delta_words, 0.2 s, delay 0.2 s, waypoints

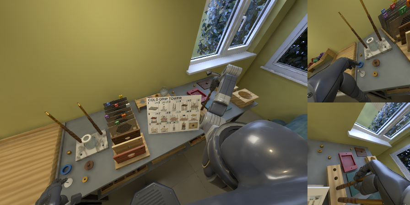R 438 486 607, -1 100 0, 35 0 94, 3, tips 16 36 124, 24 52 125, 6 56 125, -10 40 61, -21 39 55. L -384 608 28, -9 99 10, 67 13 -73, 96, tips 15 12 123, 21 -106 124, 4 -106 125, -13 -107 122, -28 -104 102. Base. Head -26 46. Camera 783, 0 72 70, 100 0 0

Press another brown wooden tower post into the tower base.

R left 3 up 47 away 1 tipaway 0 close 3t499507498i499499499m500496498r500500497l500501498 L left 1 B500500499
